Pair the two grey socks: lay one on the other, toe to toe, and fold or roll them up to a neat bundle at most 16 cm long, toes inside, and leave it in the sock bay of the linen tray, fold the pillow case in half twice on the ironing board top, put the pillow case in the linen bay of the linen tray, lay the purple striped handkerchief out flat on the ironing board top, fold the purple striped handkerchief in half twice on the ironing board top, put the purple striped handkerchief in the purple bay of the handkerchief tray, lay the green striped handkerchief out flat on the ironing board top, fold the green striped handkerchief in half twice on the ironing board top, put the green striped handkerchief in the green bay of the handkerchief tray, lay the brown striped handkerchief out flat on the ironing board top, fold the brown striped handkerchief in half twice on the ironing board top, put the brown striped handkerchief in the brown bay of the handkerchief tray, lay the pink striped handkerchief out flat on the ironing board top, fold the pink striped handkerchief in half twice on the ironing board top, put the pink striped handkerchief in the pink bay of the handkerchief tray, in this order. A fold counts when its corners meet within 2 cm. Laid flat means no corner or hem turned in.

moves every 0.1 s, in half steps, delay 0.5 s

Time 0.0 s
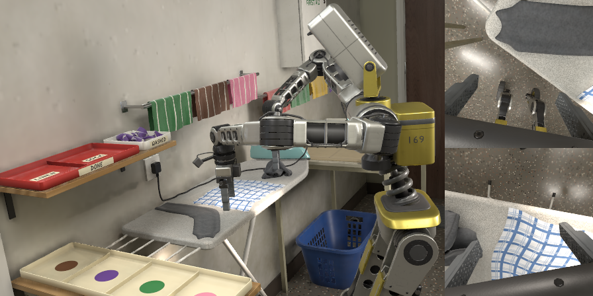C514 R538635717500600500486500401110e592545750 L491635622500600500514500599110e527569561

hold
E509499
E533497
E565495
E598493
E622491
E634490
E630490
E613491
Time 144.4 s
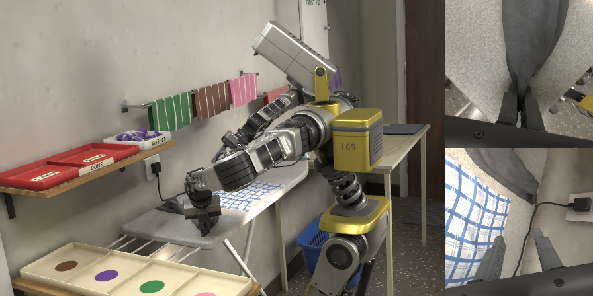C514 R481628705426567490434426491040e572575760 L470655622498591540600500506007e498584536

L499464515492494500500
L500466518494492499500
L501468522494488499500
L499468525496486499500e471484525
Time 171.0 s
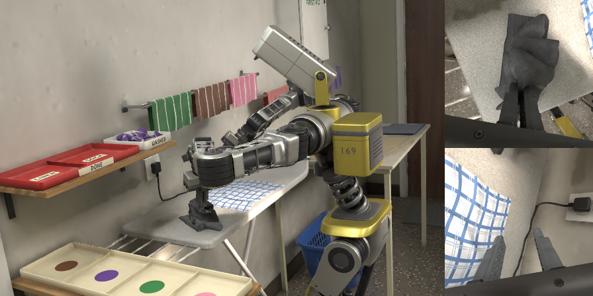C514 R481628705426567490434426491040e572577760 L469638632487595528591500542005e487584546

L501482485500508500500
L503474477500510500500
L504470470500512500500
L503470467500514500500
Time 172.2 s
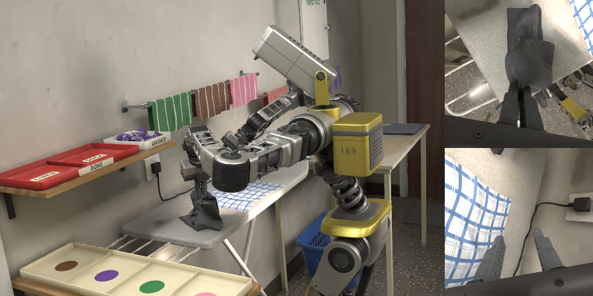C514 R481628705426567490434426491040e572577760 L470627621493595530597500525005e498586536

L492504457502526500500
L490504457500526500500
L491506459500526500500
L489508459500524502500
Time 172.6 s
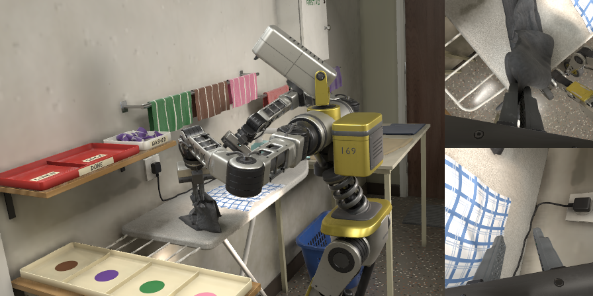C514 R481628705426567490434426491040e572577760 L469626611498595532600499507005e506588532

L485512460500524500500
L483518463500522500500e504508499
L485524469500520500500
L485526471500520500500
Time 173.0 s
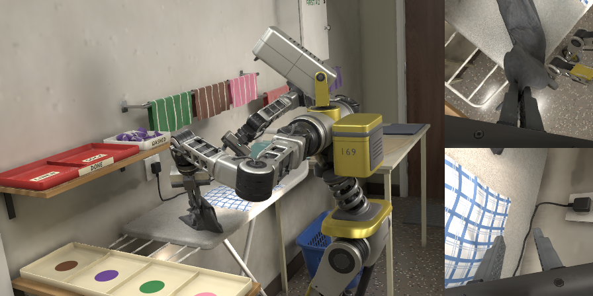C514 R481628705426567490434426491040e573577760 L467627602505594533599499488005e510589530

L486526472500518500500
L489520478500514500500
L493514485498510502500
hold
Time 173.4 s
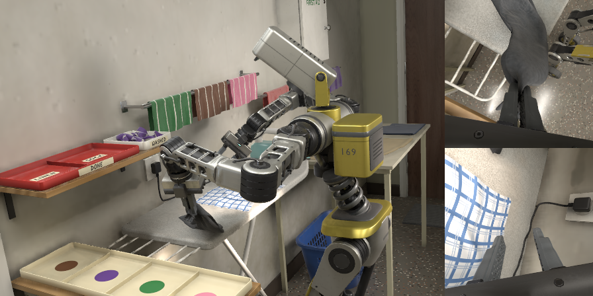C514 R481628705426567490434426491040e573577760 L463630593510594532596500471005e512591529

L500502498500502500500
hold
hold
hold
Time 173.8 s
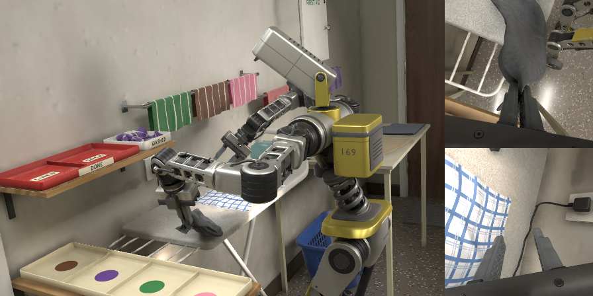C514 R481628705426567490434426491040e573577760 L461635588514594531591499460005e511590529

L503490505498496500500
L507482513496490501500
L508474519494486501500
L511470522492484502500
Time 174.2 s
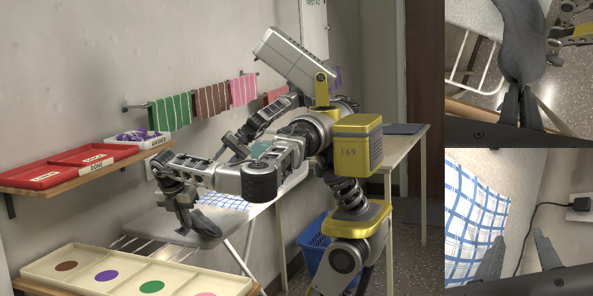C514 R481628705426567490434426491040e573577760 L460636587514594531591500458005e511590529

L512470524490482502500
L512470526490480502500
L511474530490478502500
L510480535488478503500
